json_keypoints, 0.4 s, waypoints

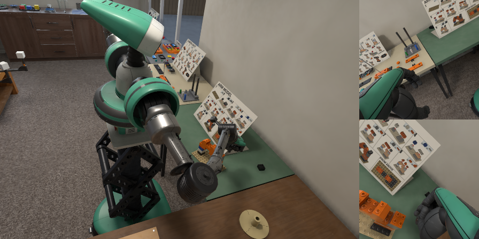R 415 -266 158, -1 2 -100, 99 15 -1, 0, tips 21 44 80, 17 50 125, 6 44 74, -10 40 66, -22 38 60. L 114 503 143, 3 -17 -98, -100 2 -3, 50, tips 15 -14 124, 24 -79 125, 7 -79 125, -10 -40 66, -21 -39 59. Base. Camera -194 -785 884, 40 69 -60, 90 -42 11
{"right": {"points": [417.0, -268.4, 278.3, 405.6, -267.7, 158.4, 425.3, -264.7, 158.2], "thumb": [21.1, 43.7, 80.5], "index": [16.9, 49.8, 125.1], "middle": [6.1, 43.5, 74.3], "ring": [-10.3, 40.1, 66.1], "little": [-21.9, 38.2, 59.6]}, "left": {"points": [110.0, 523.5, 260.9, 78.6, 503.4, 141.6, 148.5, 502.4, 143.8], "thumb": [15.4, -14.3, 124.1], "index": [23.6, -79.0, 124.7], "middle": [6.6, -79.5, 124.9], "ring": [-10.0, -40.1, 66.1], "little": [-21.0, -38.9, 59.3]}, "base": [0.0, 0.0, 0.000]}

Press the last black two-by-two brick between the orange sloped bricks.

{"right": {"points": [451.7, -295.4, 284.4, 436.9, -293.2, 165.0, 456.7, -291.1, 164.2], "thumb": [21.0, 43.9, 80.6], "index": [17.1, 48.1, 124.9], "middle": [6.0, 43.3, 74.7], "ring": [-10.3, 39.8, 66.9], "little": [-21.7, 38.2, 59.5]}, "left": {"points": [110.4, 523.1, 260.8, 78.8, 503.1, 141.5, 149.0, 502.0, 143.7], "thumb": [15.5, -14.4, 124.2], "ring": [-10.1, -40.0, 65.5], "little": [-20.7, -38.9, 59.3]}}
